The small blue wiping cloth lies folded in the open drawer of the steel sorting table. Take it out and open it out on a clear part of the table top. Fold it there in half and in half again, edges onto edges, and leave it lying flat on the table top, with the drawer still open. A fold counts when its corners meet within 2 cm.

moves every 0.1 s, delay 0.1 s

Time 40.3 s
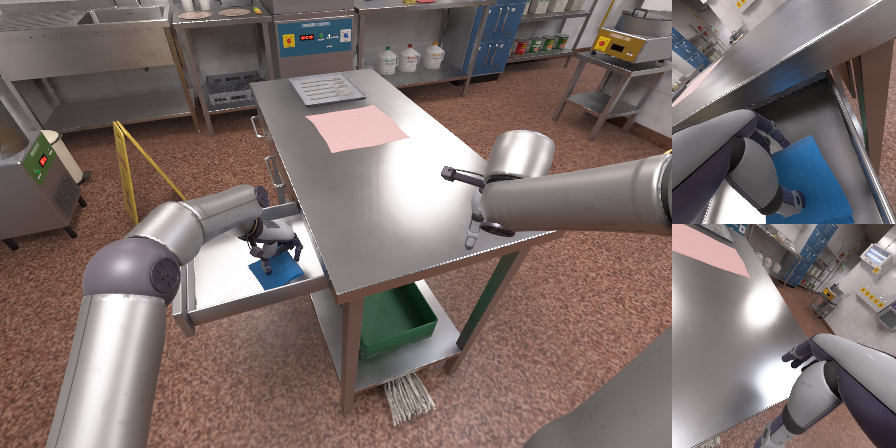C544 R573618373500600499551501586105t516488636i528615637m505616638r482616634 L466665388496600496426495433037t516490637i526409639m505464598r489470588

hold
Lt500499500i500498500
Lt501494500i500505500m500501498r500500498
Lt501488499i499511498m500502495r500502495
Lt501484499i499516498m500502495
Lt501484498i499517497m500502495r500501495
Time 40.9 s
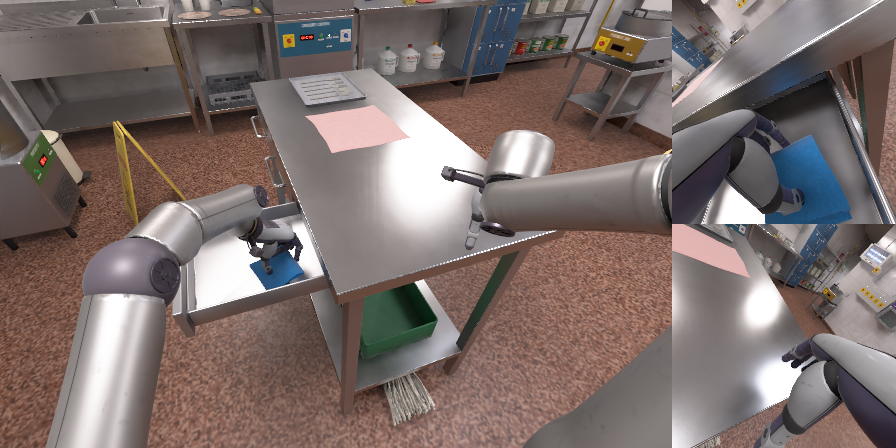C544 R573618373500600499551501586105t516488636i528615637m505616638r482616634 L466665388496600496426494433027t517483637i526415638m505465595r489471585

L501504499t501485498i499514498m500502495r500501495
L501504499500501501500t501486498i499511498m500502495r500501495
Lt501488498i499509498m500502495r500501495
Lt501489498i499508498m500501495r500501495
